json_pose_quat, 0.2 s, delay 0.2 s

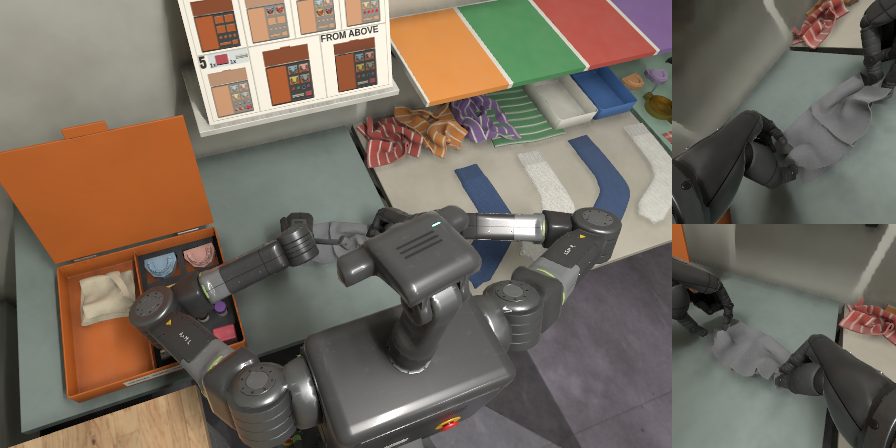R 384 -144 841, -4 50 -86, 100 9 0, 0, tips 14 42 126, 16 53 126, 6 45 63, -10 43 56, -22 42 51. L 423 27 854, 3 0 -100, -95 32 -3, 21, tips 15 -22 124, 15 -72 125, 6 -44 75, -10 -40 66, -21 -39 60. Base. Camera -114 215 1901, 46 -23 -86, -34 -94 7
{"right": {"position": [0.384, -0.144, 0.841], "rotation": [0.191, -0.652, -0.712, -0.176], "gripper": 0.000, "thumb": [0.014, 0.042, 0.126], "index": [0.016, 0.053, 0.126], "middle": [0.006, 0.045, 0.063], "ring": [-0.010, 0.043, 0.056], "little": [-0.022, 0.042, 0.051]}, "left": {"position": [0.423, 0.027, 0.854], "rotation": [0.010, -0.585, 0.811, -0.010], "gripper": 0.021, "thumb": [0.015, -0.022, 0.124], "index": [0.015, -0.072, 0.125], "middle": [0.006, -0.044, 0.075], "ring": [-0.010, -0.040, 0.066], "little": [-0.021, -0.039, 0.060]}, "base": [0.000, 0.000, 0.000]}

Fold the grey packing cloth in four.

{"right": {"gripper": 0.001, "thumb": [0.016, 0.059, 0.120], "index": [0.019, 0.036, 0.119], "ring": [-0.011, 0.043, 0.056], "little": [-0.021, 0.042, 0.051]}, "left": {"position": [0.423, 0.027, 0.844], "rotation": [0.010, -0.584, 0.812, -0.010], "index": [0.015, -0.071, 0.125], "middle": [0.006, -0.044, 0.074], "little": [-0.021, -0.039, 0.059]}}
